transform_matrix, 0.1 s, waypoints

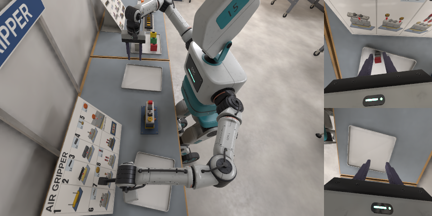R 419 -266 1029, 0 0 -100, 99 -17 0, 58. L 531 438 895, 0 0 -100, 1 -100 0, 37. Base. Camera 499 542 1676, -21 -52 -83, -97 22 10
right matrix: 0.172 0.985 0.000 0.419 0.985 -0.172 -0.003 -0.266 -0.003 0.001 -1.000 1.029; gripper: 0.058
left matrix: 1.000 0.012 -0.001 0.531 0.012 -1.000 -0.004 0.438 -0.001 0.004 -1.000 0.895; gripper: 0.037
base: 0.000 0.000 0.000

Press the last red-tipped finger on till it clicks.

right matrix: 0.172 0.985 0.001 0.419 0.985 -0.172 -0.002 -0.266 -0.002 0.001 -1.000 1.030
left matrix: 1.000 0.012 0.002 0.531 0.012 -1.000 -0.005 0.438 0.002 0.005 -1.000 0.895; gripper: 0.000
